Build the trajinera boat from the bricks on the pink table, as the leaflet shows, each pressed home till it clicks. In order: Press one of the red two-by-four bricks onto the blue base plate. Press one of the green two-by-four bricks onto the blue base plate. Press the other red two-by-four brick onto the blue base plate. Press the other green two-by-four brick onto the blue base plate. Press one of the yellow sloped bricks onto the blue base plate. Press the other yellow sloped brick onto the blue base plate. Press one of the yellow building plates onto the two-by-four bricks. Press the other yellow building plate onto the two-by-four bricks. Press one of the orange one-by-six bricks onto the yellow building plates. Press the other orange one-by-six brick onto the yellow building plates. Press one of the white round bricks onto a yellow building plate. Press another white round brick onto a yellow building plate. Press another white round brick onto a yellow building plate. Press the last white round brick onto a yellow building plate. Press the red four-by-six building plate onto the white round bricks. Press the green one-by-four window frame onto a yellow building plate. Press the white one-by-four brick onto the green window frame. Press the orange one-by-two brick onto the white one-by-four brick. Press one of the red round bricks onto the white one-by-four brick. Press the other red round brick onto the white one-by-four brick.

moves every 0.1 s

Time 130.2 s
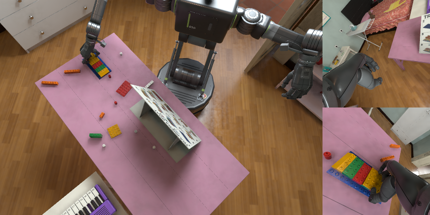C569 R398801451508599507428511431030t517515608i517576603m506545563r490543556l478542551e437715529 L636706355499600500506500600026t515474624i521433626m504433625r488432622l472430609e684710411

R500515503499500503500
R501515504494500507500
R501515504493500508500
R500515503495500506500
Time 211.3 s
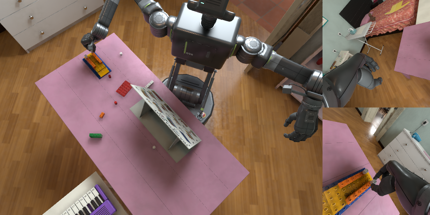C569 R399786459500600500405500532005t515531624i516557626m506545566r490542558l479541553e458705514 L630705312500600500508500600026t515474624i521433626m504433625r488432622l472430609e679711367

R500506499
R499504499
R499502499
R500501499
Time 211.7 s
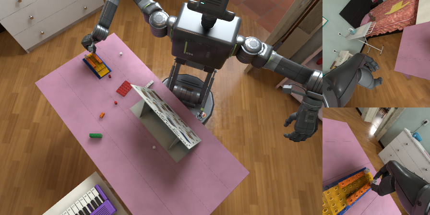C569 R399788459500600500405500532005t515531624i516557626m506545566r490542558l479541553e458706513 L630705312500600500508500600026t515474624i521433626m504433625r488432622l472430609e679711367

R500501500
hold
hold
R500499501
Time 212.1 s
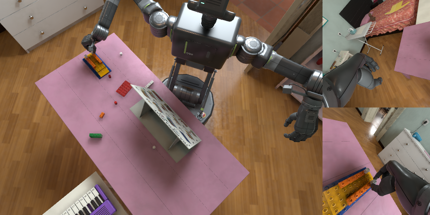C569 R399789459500600500405500532005t515531624i516557626m506545566r490542558l479541553e458706513 L630705312500600500508500600026t515474624i521433626m504433625r488432622l472430609e679711367

R500498502
hold
R500500500
R500501499
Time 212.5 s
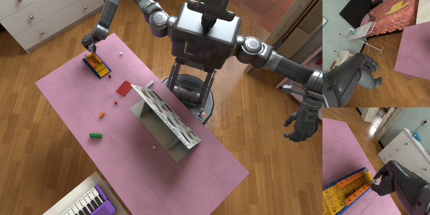C569 R399788460500600500405500532005t515531624i516557626m506545566r490542558l479541553e458706514 L630705312500600500508500600026t515474624i521433626m504433625r488432622l472430609e679711367

hold
R499501499
hold
hold
